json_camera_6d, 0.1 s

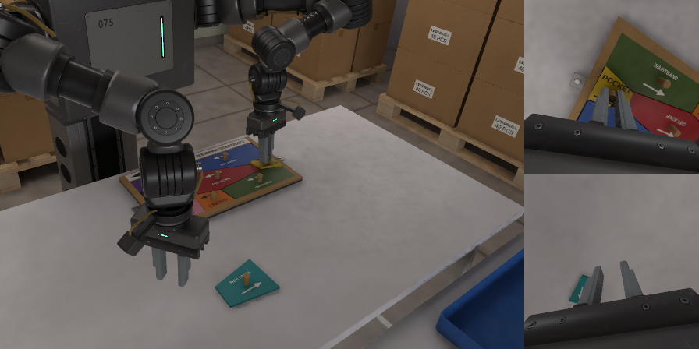R -148 165 787, -8 82 57, -95 -22 20, 28. L 10 -47 1233, -2 89 46, -58 36 -73, 11. Base. Camera 691, 8 -82 -57
{"right": {"position": [-0.148, 0.165, 0.787], "rotation": [-0.288, 0.525, -0.801, -0.954, -0.225, 0.196], "gripper": 0.028}, "left": {"position": [0.010, -0.047, 1.233], "rotation": [0.813, 0.278, -0.512, -0.583, 0.365, -0.726], "gripper": 0.011}, "base": [0.000, 0.000, 0.000]}

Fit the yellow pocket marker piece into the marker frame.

{"right": {"position": [-0.148, 0.165, 0.787], "rotation": [-0.288, 0.525, -0.801, -0.954, -0.224, 0.196], "gripper": 0.028}, "left": {"position": [0.010, -0.046, 1.236], "rotation": [0.812, 0.290, -0.507, -0.583, 0.376, -0.720], "gripper": 0.000}, "base": [0.000, 0.000, 0.000]}
